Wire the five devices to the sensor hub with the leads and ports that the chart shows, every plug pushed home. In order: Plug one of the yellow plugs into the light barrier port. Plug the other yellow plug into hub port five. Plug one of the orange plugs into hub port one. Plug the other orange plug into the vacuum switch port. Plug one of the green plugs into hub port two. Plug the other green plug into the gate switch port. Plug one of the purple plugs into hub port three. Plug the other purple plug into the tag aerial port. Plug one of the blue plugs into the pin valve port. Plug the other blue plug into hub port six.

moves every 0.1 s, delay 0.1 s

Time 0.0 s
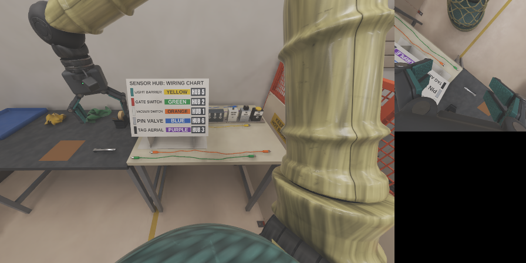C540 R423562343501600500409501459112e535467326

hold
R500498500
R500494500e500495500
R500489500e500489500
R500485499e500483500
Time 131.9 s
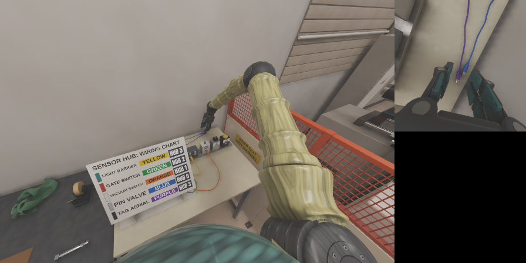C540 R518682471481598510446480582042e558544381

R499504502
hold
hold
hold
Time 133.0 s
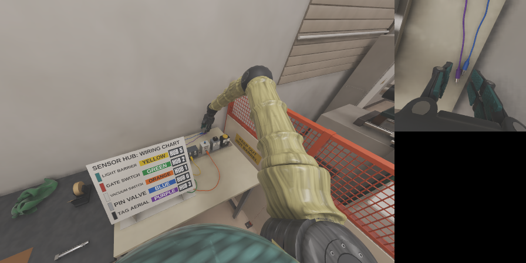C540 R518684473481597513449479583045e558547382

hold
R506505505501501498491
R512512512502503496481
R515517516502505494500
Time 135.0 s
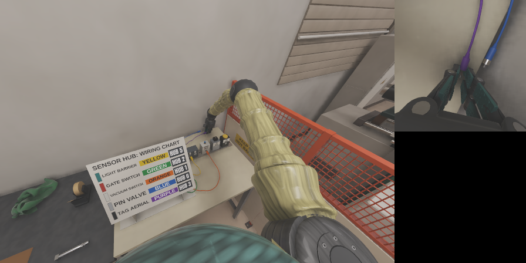C540 R526699481492599515452483586014e549561385

R505500483490499494500
R505501486492499495500
R503501491495500497512
R502501495497500498500e501503500
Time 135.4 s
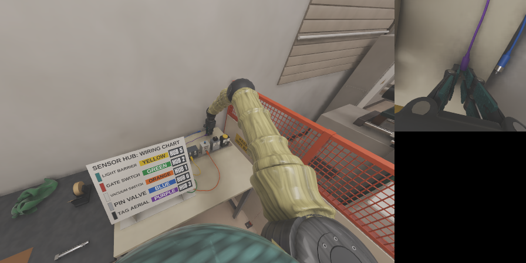C540 R528699474500600502450498587014e545560385

hold
hold
R498499499
R492499495499500502500
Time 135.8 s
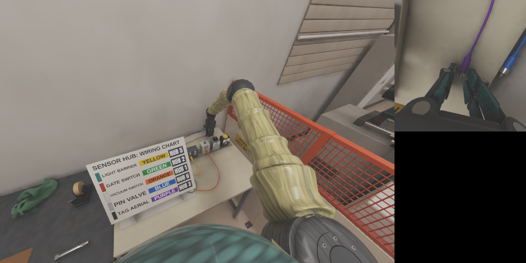C540 R528699473501600500450500587027e545561385

R485498491498500504500
R481498488497500505500
R479498488497500505500
R482498490498500504500
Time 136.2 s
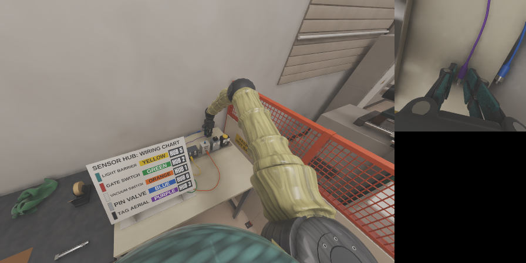C540 R522699470495600497450500587027e546559385

R488499492498500503500
R494499496
hold
hold
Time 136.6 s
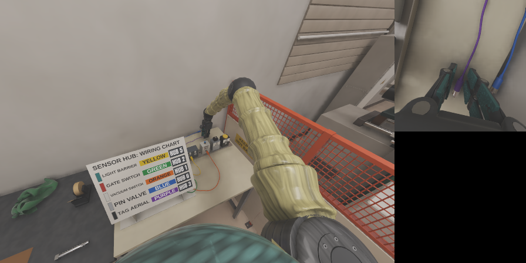C540 R518698467492600495450500587027e546559385

hold
hold
hold
hold
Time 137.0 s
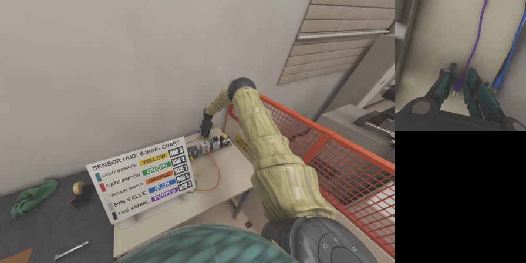C540 R518698467492600495450500587027e546559385

hold
hold
hold
hold
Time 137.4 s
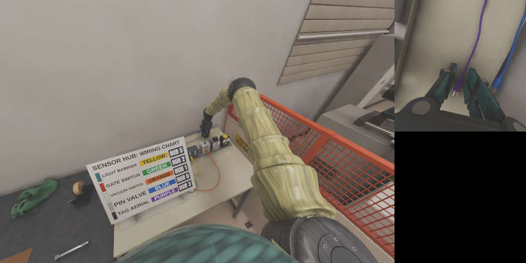C540 R518698467492600495450500587027e546559385

hold
hold
hold
hold
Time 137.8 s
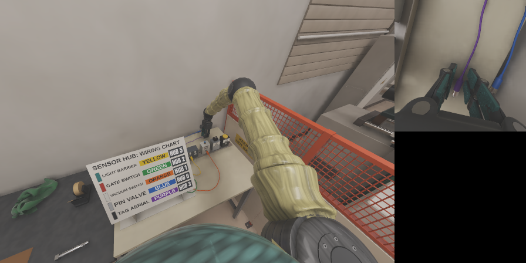C540 R518698467492600495450500587027e546559385

R498501501500505500500
R498503503500509500473
R498502502500507500500
hold
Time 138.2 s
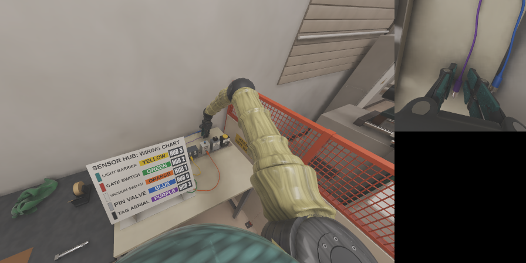C540 R517699468491600496457500590022e545560385

R500500500
hold
hold
hold
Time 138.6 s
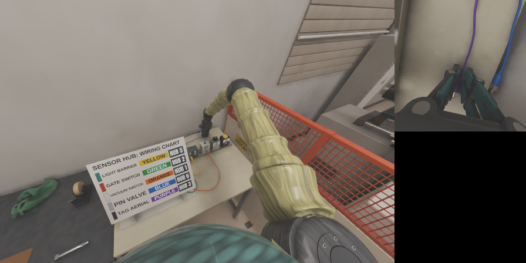C540 R517699468491600496458500591014e545560385

R500489499
R501477499
R503460498500499500500
R504448496e512460492
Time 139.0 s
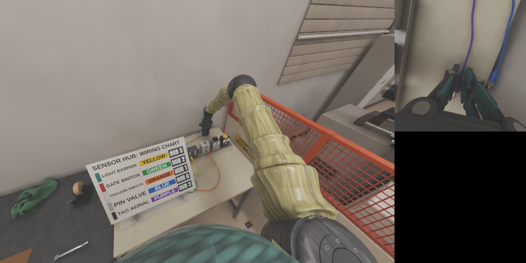C540 R518690468491600496458500591013e547552383

R506440495500498500500
R509438493499498499500
R513439491498497499500
R515439489498497499500
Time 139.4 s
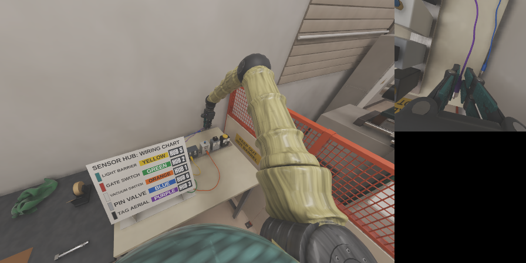C540 R522665465491600496455500589013e553531377

R519441486498497499500e521458481
R521441485498496499500
R523442483497496499500
R523443483497496499500
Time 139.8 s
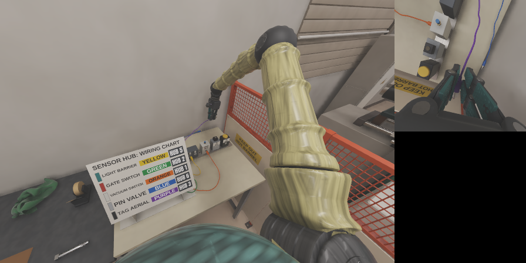C540 R531640459492599493451502587013e562513368

R523444481497495499500e523466475
R524446478497494499500e524467474
R527450472497492499500e526468471
R530458465496490498500e528470469
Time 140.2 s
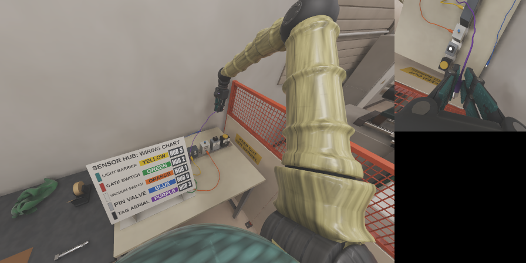C540 R541618450494599490443505582013e572498356

R530468457495487499500e531474468
R531477452495485499500e532477468
R531487449495483499500e533482469
R531494446494482499500e534486469
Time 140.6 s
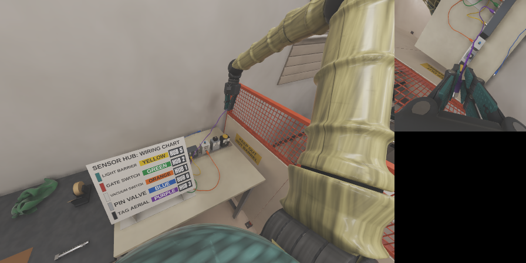C540 R554607430497599483427510568013e587488341

R530501446494481500500e534491471
R529506448495481500500e533494473
R527516452495479501500e533500479
R524526457496477502500e532508486
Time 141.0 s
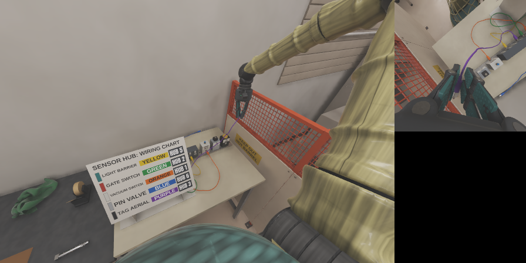C540 R566610408502597477411512544013e602485330

R519539467498477503500e529516495
R514549477500477504500e525522505
R508555488502478504500e519526514
R504557496503480504500e514529520
